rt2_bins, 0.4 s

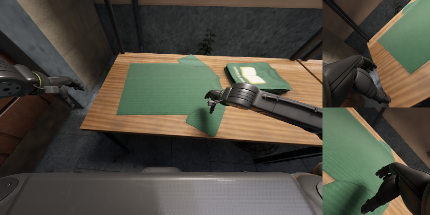R 438 -240 925, 0 0 -100, 100 0 0, 78, tips 13 -6 105, 18 84 106, 3 85 105, -10 85 102, -23 83 88. L 395 333 1036, -1 0 -100, -100 0 1, 73, tips 13 2 105, 18 -82 105, 3 -85 105, -10 -84 102, -24 -84 88. Base. Head 0 56. Camera 123 0 1363, 56 0 -83, 0 -100 0

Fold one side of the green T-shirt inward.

0 113 128 110 128 128 128 50 128 137 130 128 124 129 128 126 128 128 125 128 128 125 130 157 92 77 128 128 128 55 128 122 128 128 132 128 128 133 128 128 131 128 129 131 129 128 128 128 128 128
